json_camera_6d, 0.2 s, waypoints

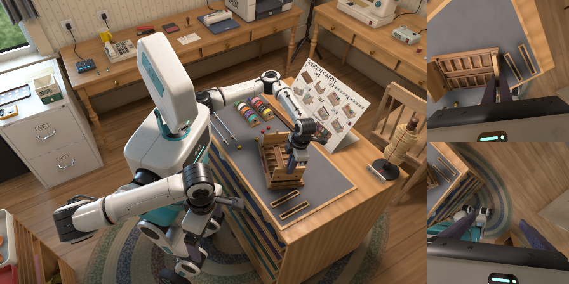R -16 252 843, 6 66 75, -41 70 -59, 128. L 322 119 1310, -4 67 74, 8 74 -67, 9. Base. Camera 1212, -6 -66 -75
{"right": {"position": [-0.016, 0.252, 0.843], "rotation": [0.912, 0.269, -0.309, -0.405, 0.701, -0.587], "gripper": 0.128}, "left": {"position": [0.322, 0.119, 1.310], "rotation": [0.996, -0.029, 0.086, 0.080, 0.742, -0.666], "gripper": 0.009}, "base": [0.000, 0.000, 0.000]}

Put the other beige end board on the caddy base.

{"right": {"position": [-0.016, 0.252, 0.843], "rotation": [0.912, 0.269, -0.309, -0.406, 0.700, -0.587], "gripper": 0.128}, "left": {"position": [0.322, 0.119, 1.314], "rotation": [0.997, -0.025, 0.079, 0.071, 0.741, -0.668], "gripper": 0.000}, "base": [0.000, 0.000, 0.000]}
